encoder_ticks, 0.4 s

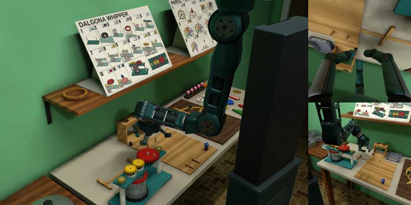R joints -26 -2 95 -46 -93 -48, 445 53 900, 49 -2 -87, 12 99 4, 25, tips 0 -21 152, 18 10 152, -18 10 153. Torso joints 832. Base. Camera -525 797 1698, 68 -57 -45, -64 -77 0
1750,2031,3126,1524,988,1499,25,0,-21,152,18,10,152,-18,10,153,832,0,0,2048

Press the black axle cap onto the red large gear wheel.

1757,2086,2997,1534,999,1670,27,0,-22,152,19,10,152,-19,10,153,832,0,0,2048
